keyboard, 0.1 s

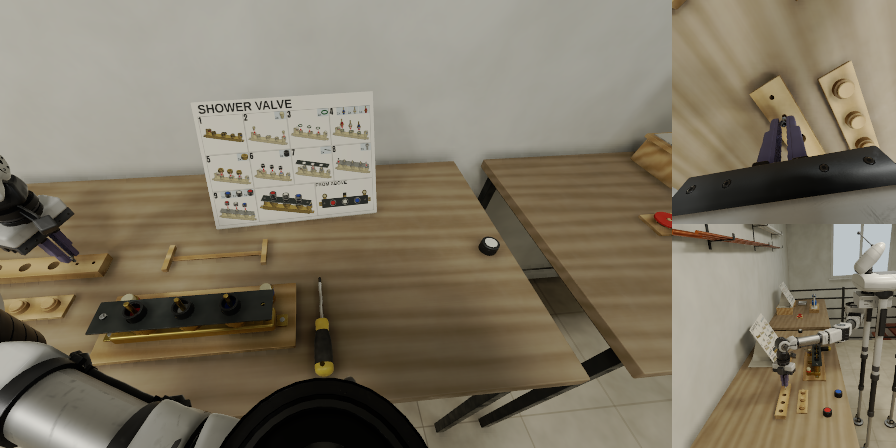R -577 500 378, -1 100 0, -22 0 -98, 9. Base. Head -6 47. Camera 557, 0 73 68, 100 0 0

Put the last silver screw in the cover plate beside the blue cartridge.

> d6 r11 s2 x9
